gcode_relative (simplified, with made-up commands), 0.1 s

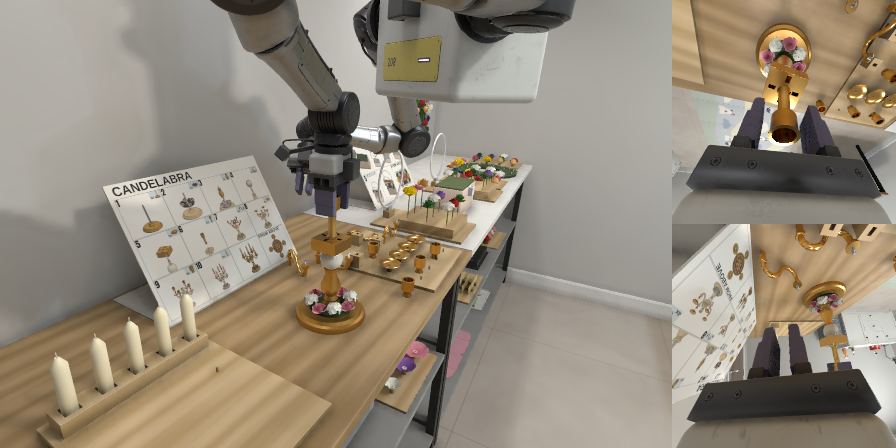R 222 -255 201, 28 49 -82, -86 50 0, 15. L 240 22 242, 0 0 -100, -72 -70 0, 46. Base. Camera 484 715 473, -32 -88 -34, -94 33 2

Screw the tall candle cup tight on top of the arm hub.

T2 G91 G1 X0.0 Y0.0 Z0.0 A0.0 B0.0 C6.8 S45.8
